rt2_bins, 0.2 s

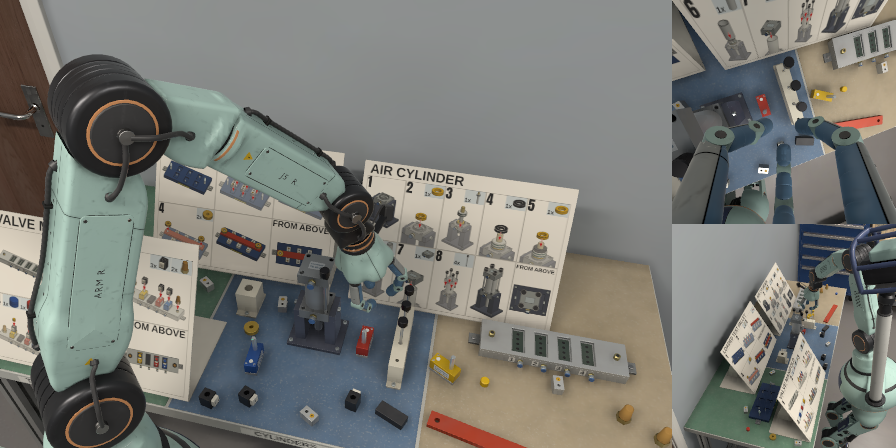R 330 -315 201, 21 -21 -96, -72 -69 -1, 30, tips 0 -23 147, 20 12 146, -19 11 146. Base. Camera -355 -417 979, 72 18 -67, 25 -97 0

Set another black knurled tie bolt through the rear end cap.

0 127 119 121 116 130 154 203 128 128 128 128 128 128 128 128 128 128 128 128
